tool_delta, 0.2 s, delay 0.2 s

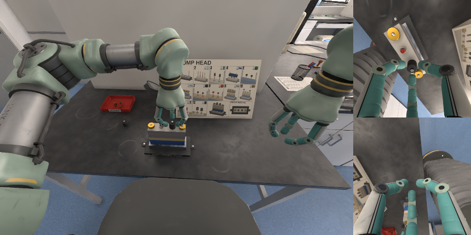R 305 293 223, 0 100 0, -68 0 -73, 21, tips 0 -18 147, 16 10 146, -16 9 147. L -18 342 322, 1 100 0, 2 0 100, 31, tips 0 24 146, 21 -12 146, -20 -11 147. Base. Head 3 45. Camera 1332, 0 71 70, 100 0 0

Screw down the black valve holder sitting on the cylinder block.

R500500500500500500501i500500500m500500500 L500500502499500379500t500499499i501500500m499499499 B500500500
